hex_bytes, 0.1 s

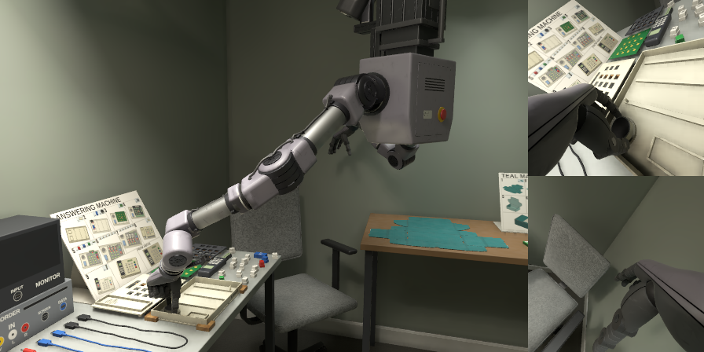R 381 174 2013, 0 100 0, -66 0 75, 96, tips 15 -12 123, 26 105 124, 5 106 125, -16 106 122, -40 102 103. L -267 518 1057, 0 100 0, 59 0 -81, 22, tips 16 -20 125, 23 -70 126, 5 -45 63, -12 -43 56, -28 -40 51. Base. Camera 543, 0 14 99, 100 1 0

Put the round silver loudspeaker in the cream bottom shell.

800800800800800800000800800800800800800800800800800800800800800800800800800800800800BD67FD8118018027ED803800800800800800800800800800800800800
